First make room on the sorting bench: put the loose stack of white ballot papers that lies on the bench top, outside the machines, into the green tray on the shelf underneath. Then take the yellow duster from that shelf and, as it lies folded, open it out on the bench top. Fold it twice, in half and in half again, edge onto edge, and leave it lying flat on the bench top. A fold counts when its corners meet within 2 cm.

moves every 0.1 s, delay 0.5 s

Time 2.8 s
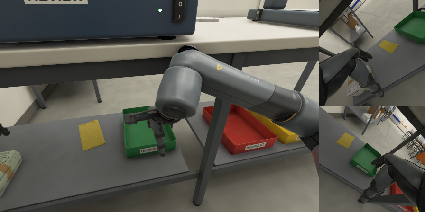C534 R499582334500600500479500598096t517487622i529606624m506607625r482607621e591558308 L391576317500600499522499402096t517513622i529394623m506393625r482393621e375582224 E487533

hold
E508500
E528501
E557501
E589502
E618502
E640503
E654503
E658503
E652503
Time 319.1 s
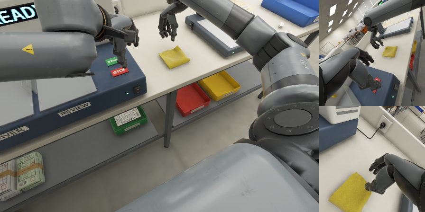C556 R511598407504597477440521577044t517517623i526577625m506577624r485577621e575564328 L477570343504598517479518404064t517493623i527413625m506413625r487460567e395518259 E472556

R502501494503481502500
R502501494503481502500
R502501493503482502500
R503501493502482503500
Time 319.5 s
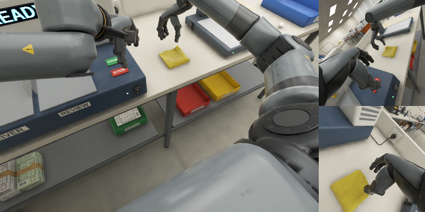C556 R512598405507598484419515557054t517512623i527582625m506582624r484582621e577564327 L477570343504598517479518404064t517493623i527413625m506413625r487460567e395518259 E472556

R503502494501481502500
R503502494500481502500
R503502494500481501500
R503503494499481501500
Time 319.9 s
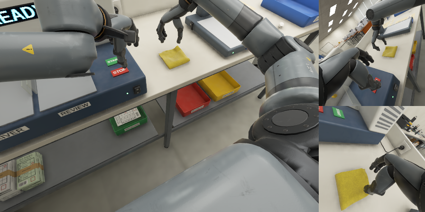C556 R513599402508599491406510533054t517512623i527582625m506582624r484582621e577565326 L477570343504598517479518404064t517493623i527413625m506413625r487460567e395518259 E472556

R503503495499481501500
R503503495499481501500
R503504494499481501500
R503504494499481501500
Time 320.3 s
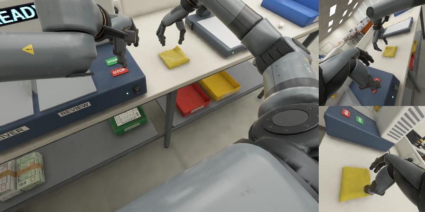C556 R514600400506600496400506505054t517512623i527582625m506582624r484582621e576566327 L477570343504598517479518404064t517493623i527413625m506413625r487460567e395518259 E472556

R503504495499481501500
R504504495499481500500
R503504494499481500500
R503504494499481501500
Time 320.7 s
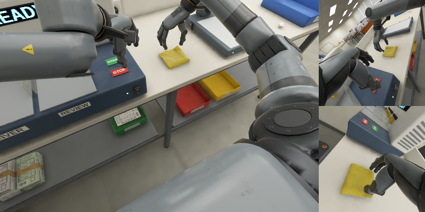C556 R516601397505600497403504476054t517512623i527582625m506582624r484582621e571566329 L477570343504598517479518404064t517493623i527413625m506413625r487460567e395518259 E472556

R503503494499481501500e490491505
R504503495499481501500e492486505
R504503495499483501500e494485505
R502503497499489500500
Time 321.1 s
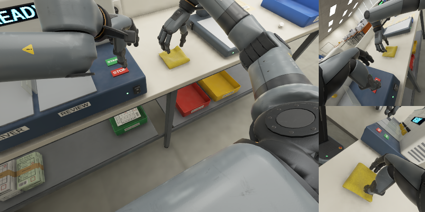C556 R517603395505600497414503449054t517512623i527582625m506582624r484582621e566565331 L477570343504598517479518404064t517493623i527413625m506413625r487460567e395518259 E472556

hold
hold
R500507499
R500514499500500501500
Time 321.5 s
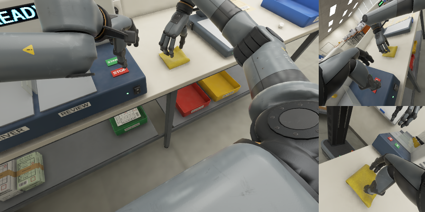C556 R518605392504600497432500427054t517512623i527582625m506582624r484582621e562562333 L477570343504598517479518404064t517493623i527413625m506413625r487460567e395518259 E472556

R501515500499500501500
R501512500
R500511500
R500509500
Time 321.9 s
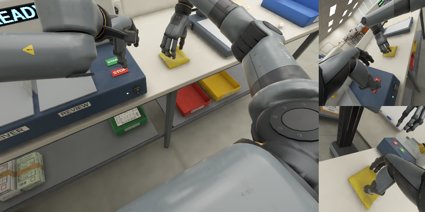C556 R519606392504600496439500420054t517512623i527582625m506582624r484582621e560560334 L477570343504598517479518404064t517493623i527413625m506413625r487460567e395518259 E472556

R500505500
Rm500500501
hold
hold
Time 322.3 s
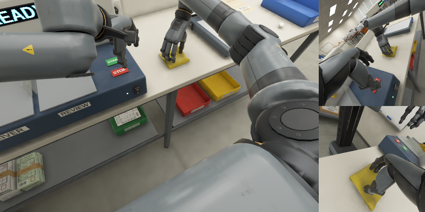C556 R519611391503600495439498420054t517512623i527582625m506582624r484582621e559562334 L477570343504598517479518404064t517493623i527413625m506413625r487460567e395518259 E472556

Rt500500501
R501502499500505500500
R501502498500512500500
R502503497500517500500
R502503497500519500500
R502503497500520500500t501500500
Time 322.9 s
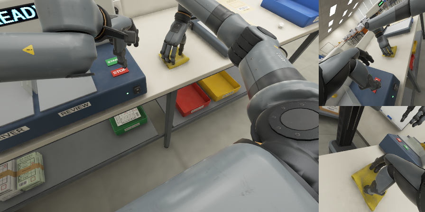C556 R519613392503600496440498420054t517511623i527582625m506582624r484582621e559563334 L477570343504598517479518404064t517493623i527413625m506413625r487460567e395518259 E472556

R502503497499520500500e526500490
R502503497499520500500
R502503497499519499500
R502503497500519499500
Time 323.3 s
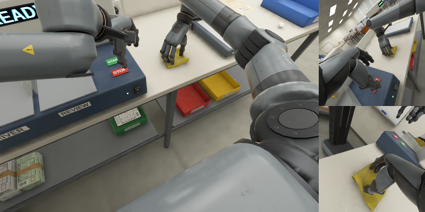C556 R519613391502600495428498430054t516511624i527582625m506582624r484582621e565564332 L477570343504598517479518404064t517493623i527413625m506413625r487460567e395518259 E472556

R502503497500520500500t501500499
R502503497500520500500
R502503497499519500500
R502503497499519500500
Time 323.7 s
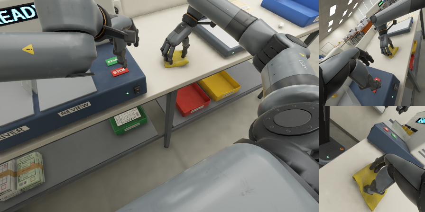C556 R520613390501600495411498454054t517511624i527582625m506582624r484582621e576564328 L477570343504598517479518404064t517493623i527413625m506413625r487460567e395518259 E472556

R502503497500520500500
R503503497500520500500
R503503496499519499500t499500500
R502503496499519499500e515483488
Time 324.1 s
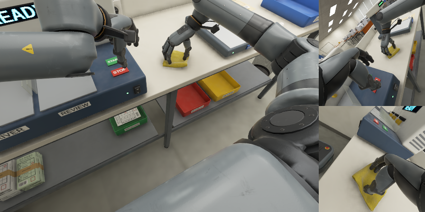C556 R520613389499600495402499480054t517512623i527582625m506582624r484582621e585563322 L477570343504598517479518404064t517493623i527413625m506413625r487460567e395518259 E472556

R502503496499519500500e514483488
R503503496499520500500t500500501
R503503496500520499500
R503503496500519499500
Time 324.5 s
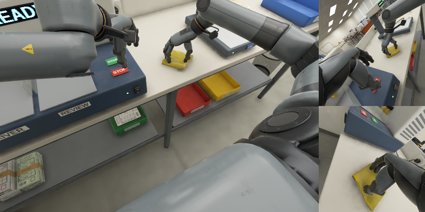C556 R521613388497600496400498509054t517512623i527582625m506582625r484582621e593560316 L477570343504598517479518404064t517493623i527413625m506413625r487460567e395518259 E472556

R502503496499519500500
R502503496499515500500
R501503497t501499500m500499501
R500503499499502500500
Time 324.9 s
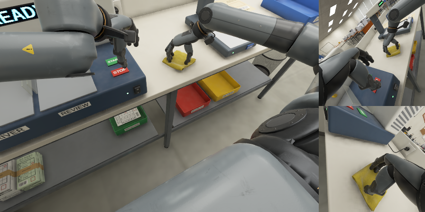C556 R521613386496600496407498537054t516512623i527582625m506582625r484582621e599553311 L477570343504598517479518404064t517493623i527413625m506413625r487460567e395518259 E472556

hold
R501504499
R502503498499505499500
R503502496499512499500
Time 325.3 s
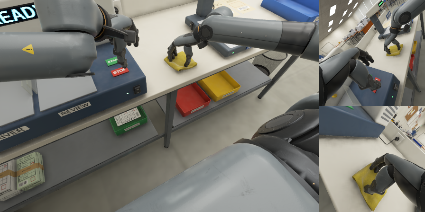C556 R522613385495600497419498559053t516512624i527582625m506582625r484582621e602547307 L477570343504598517479518404064t517493623i527413625m506413625r487460567e395518259 E472556

R503502495499517499500
R503502495500519500500
R503502495500520500500m500501500
R503502495499520500500t500499499
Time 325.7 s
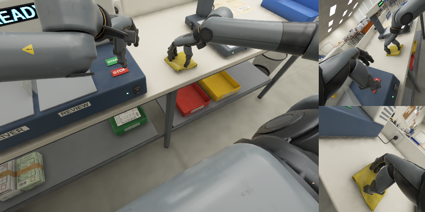C556 R522613385495600497420497561054t517511624i527582625m506581625r484582621e602547307 L477570343504598517479518404064t517493623i527413625m506413625r487460567e395518259 E472556

R503502495499519500500m500501499
R504502495499519499500
R504502495500519499500
R503501494500520500500
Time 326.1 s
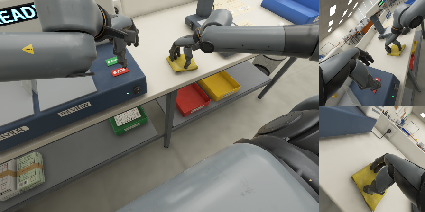C556 R523612383495600498436498576054t517511624i527582625m506581625r484582621e604543305 L477570343504598517479518404064t517493623i527413625m506413625r487460567e395518259 E472556

R503501494500520500500
R504501494500519500500t499500501
R504501494499519500500m500500501
R504501493499519500500
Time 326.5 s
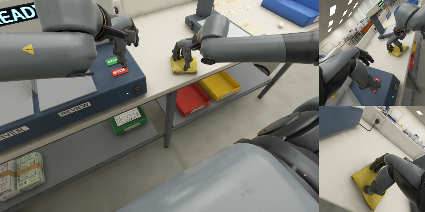C556 R524613381495600499460498592054t517511623i527582625m506582624r484582621e605543303 L477570343504598517479518404064t517493623i527413625m506413625r487460567e395518259 E472556

R504501493500519500500
R504501493500519499500
R504501492499520499500t501499500
R505502492499520500500
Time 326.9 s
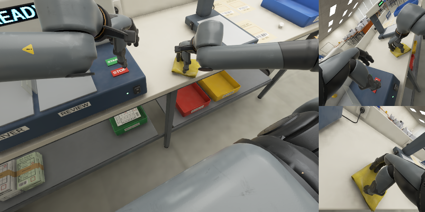C556 R526613379494600502487498599054t517511623i527582625m506582624r484582621e605545303 L477570343504598517479518404064t517493623i527413625m506413625r487460567e395518259 E472556

R505502492500519500500e495510506
R505501492500519499500
R505501491499519499500
R506501491499519500500
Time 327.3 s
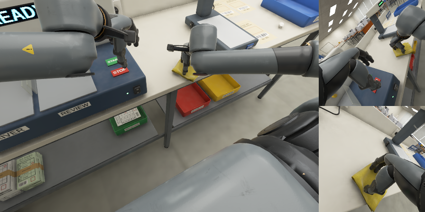C556 R527613377495600503516498599054t516512624i527582625m506582625r484582621e604550305 L477570343504598517479518404064t517493623i527413625m506413625r487460567e395518259 E472556

R505501493500515500500
R502501496500508500500
hold
hold
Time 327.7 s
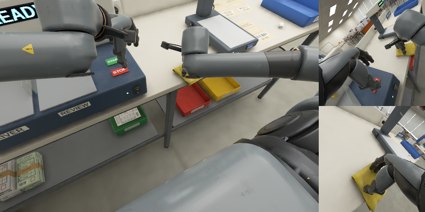C556 R530612373496600504543498590054t517512624i527582625m506582625r484582621e602555307 L477570343504598517479518404064t517493623i527413625m506413625r487460567e395518259 E472556

Rt500499499m500501500
hold
hold
Rt499499500
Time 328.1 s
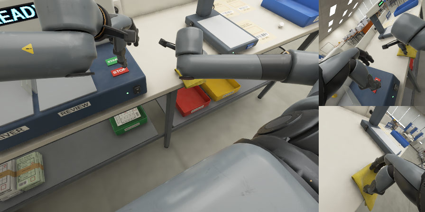C556 R531612371497600505561498579054t517512624i527582625m506582625r484582621e600559309 L477570343504598517479518404064t517493623i527413625m506413625r487460567e395518259 E472556

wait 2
R500496500
R500490500
R500485500
R500483500t500501501
R500488500
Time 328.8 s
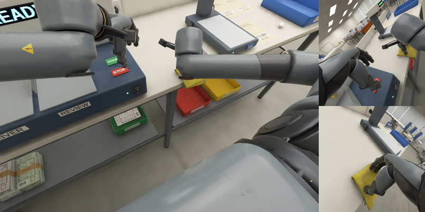C556 R531613371497600505561498579054t516511623i527582625m506582624r484582621e600560309 L477570343504598517479518404064t517493623i527413625m506413625r487460567e395518259 E472556

Rm500499500
R500499500
hold
hold
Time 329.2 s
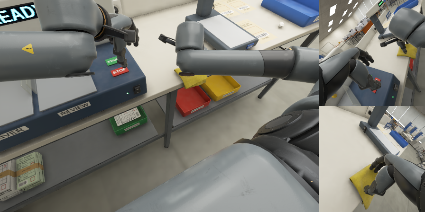C556 R531608370497600505561498579055t516511623i527582625m506583625r484582621e600558309 L477570343504598517479518404064t517493623i527413625m506413625r487460567e395518259 E472556

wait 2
Re500512498
Re497522498
R502499499502496500500t500504500i500495500m500495500r500495500
R505498496506490501500e515490483
R506496493510486502500i500495500m500495500r500495500
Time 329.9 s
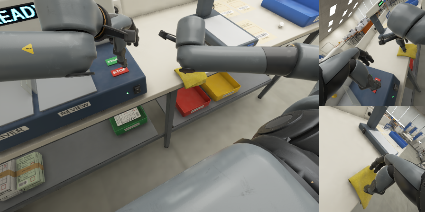C556 R531606370497600505561498579053t516512624i527582625m506582625r484582621e600557309 L477570343504598517479518404064t517493623i527413625m506413625r487460567e395518259 E472556

R506495492510484503500t500504500i500497500m500497500r500497500e522474471
R505495492510483503500t501503499m500499500e520486468
R505496493510484503500t500501500m500499500e519503464
R507497494510484503500t500501500e518517458
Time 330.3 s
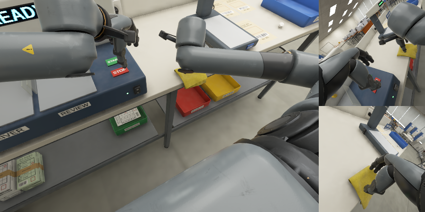C556 R532606370496600505559498581052t516512624i527581625m506581625r484581621e601561307 L477570343504598517479518404064t517493623i527413625m506413625r487460567e395518258 E472556

R508497494511484502500e516521455
R508497493511485502500
R508498492510485503500
R508499491511485503500
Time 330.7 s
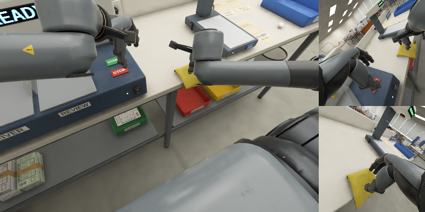C556 R534604368490598518539487591042t517517624i526576625m506576625r485576621e610553295 L477570343504598517479518404064t517493623i527413625m506413625r487460567e395518259 E472556

R508501489512485503500
R507503488512485503500
R507504487513486503500
R507505486513486504500
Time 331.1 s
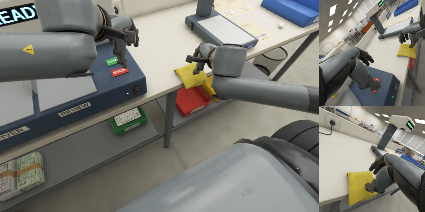C556 R536602366482594530517473595041t517518624i526575625m506575625r485575621e616560277 L477570343504598517479518404064t517493623i527413625m506413625r487460567e395518259 E472556

R507506485512486504500
R507506485513486504500
R507506485513486503500
R506507486512486503500
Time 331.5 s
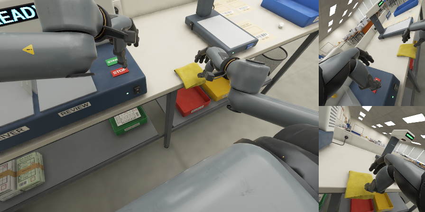C556 R539602361471587540497457590041t517518624i526575625m506575625r485575621e618567256 L477570343504598517479518404064t517493623i527413625m506413625r487460567e395518259 E472556

R506509487512486504500
R505513489514488505500
R503518491515494507500
R501524492516498509500
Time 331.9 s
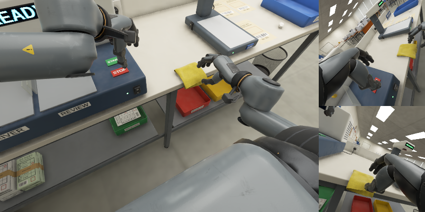C556 R542604355458577549481440578041t517518624i526575625m506575625r485575621e611577237 L477570343504598517479518404064t517493623i527413625m506413625r487460567e395518259 E472556

R500528493517499509500
R499523496513499507500
R499511499506500504500
hold
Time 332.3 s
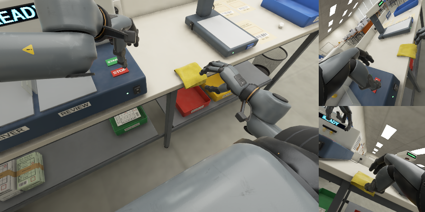C556 R544608349445564553470425559041t517518624i526575625m506575625r485575621e602585227 L477570343504598517479518404064t517493623i527413625m506413625r487460567e395518259 E472556

hold
hold
R498504505506500503500
R495508510513500507500
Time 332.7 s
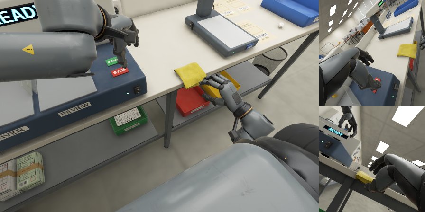C556 R544617347437544565479411539041t517518624i526575625m506575625r485575621e586600224 L477570343504598517479518404064t517493623i527413625m506413625r487460567e395518259 E472556

R493508512515500508500
R493507512513500507500
R494503512509500505500
R494500512505500503500
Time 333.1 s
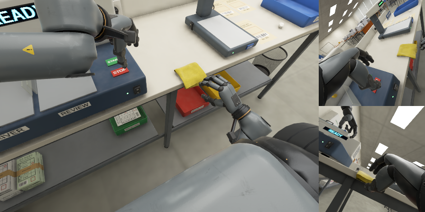C556 R544618347437542565480410538041t517518624i526575625m506575625r485575621e585601224 L477570343504598517479518404064t517493623i527413625m506413625r487460567e395518259 E472556

R495499511503500502500
R495498509503500501500
R497495505
R499492501500500500500
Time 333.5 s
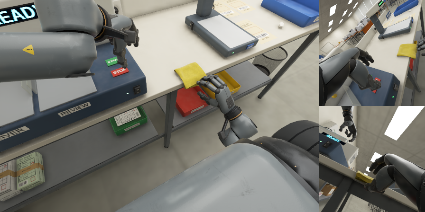C556 R542620351434522572489403520041t517518624i526575625m506575625r485575621e577610231 L477570343504598517479518404064t517493623i527413625m506413625r487460567e395518259 E472556

R501491498499500500500
R502490497499500500500
R501489498498500499500
R500488499497500498500
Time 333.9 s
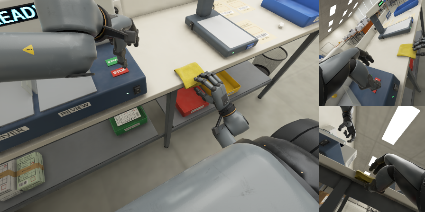C556 R539620356433514573493401513041t517518624i526575625m506575625r485575621e574614237 L477570343504598517479518404064t517493623i527413625m506413625r487460567e395518259 E472556

R500488500496500498500
R500489500496500498500
R499490502496500498500
R498490504495500497500
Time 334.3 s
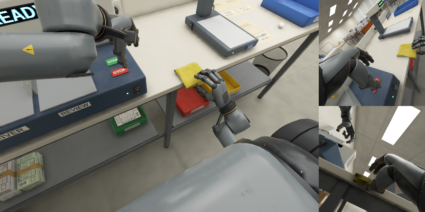C556 R539616356433515573493401514041t517518624i526575625m506575625r485575621e575613236 L477570343504598517479518404064t517493623i527413625m506413625r487460567e395518259 E472556

R497490505494500497500
R497491506493500497500
R497491507493500496500
R497492506494500496500
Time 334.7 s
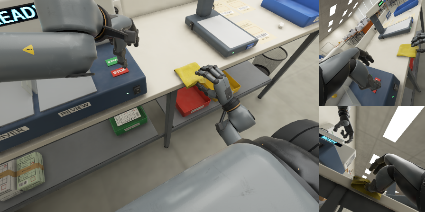C556 R539612356434521572490402519041t517518624i526575625m506575625r485575621e578611234 L477570343504598517479518404064t517493623i527413625m506413625r487460567e395518259 E472556

R498495504
R499498501
R500499500500500500500
hold
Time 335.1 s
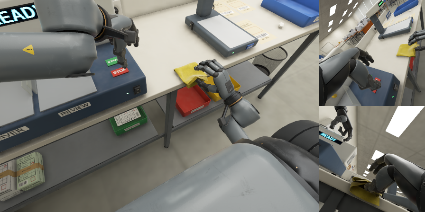C556 R538608358435530569486405528041t517518624i526575625m506575625r485575621e583608234 L477570343504598517479518404064t517493623i527413625m506413625r487460567e395518259 E472556

R500500500499500500500
R500499500495500497500
R499498500490500495500
R499498500488500494500
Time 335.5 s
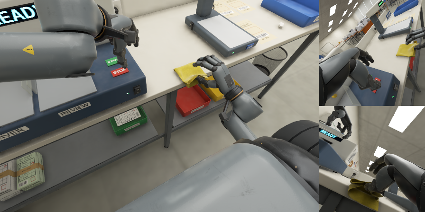C556 R537606360436536567483407533041t517518624i526575625m506575625r485575621e586606236 L477570343504598517479518404064t517493623i527413625m506413625r487460567e395518259 E472556

R500498500489500494500
R500499500493500496500
hold
hold
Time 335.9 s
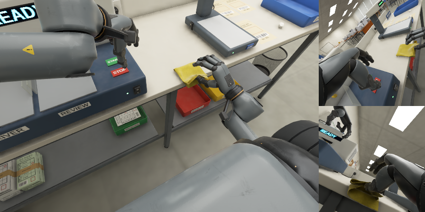C556 R537606360436539566481409536041t517518624i526575625m506575625r485575621e588605235 L477570343504598517479518404064t517493623i527413625m506413625r487460567e395518259 E472556

hold
R501502498t500506500i499495500m500495500r500496500
R502504497
R502505497t500506500i499494500m500495500r500496500
